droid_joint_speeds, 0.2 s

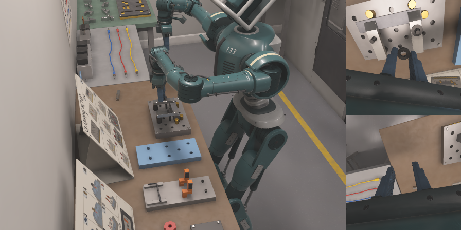R joints 114 91 -86 134 -70 110 -124, 267 -348 228, 0 0 -100, 15 99 0, 35. L joints 95 5 -91 95 95 -90 57, 382 -62 135, 0 1 -100, 53 85 1, 23. Torso joints 424. Base. Camera 776 1389 1108, -24 -78 -58, -95 31 -3

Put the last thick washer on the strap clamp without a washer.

[0.00, -0.01, 0.00, 0.00, 0.00, 0.00, 0.00, 0.68, -0.04, -0.57, 0.01, -0.25, -0.01, 0.03, 0.37, 0.88, -0.002, 0.000, 0.000, 0.00]
